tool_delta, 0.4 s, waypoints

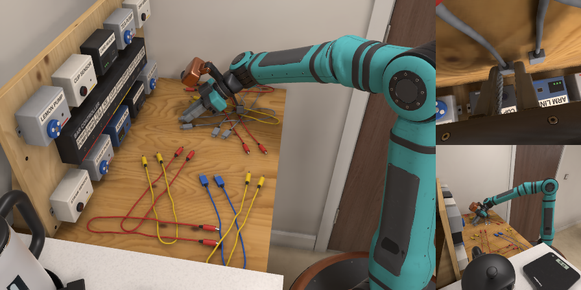R -95 717 984, -78 60 -14, 18 0 -98, 16. Camera 738, -1 65 76, 100 1 0

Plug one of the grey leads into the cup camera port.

R462485497510499507484
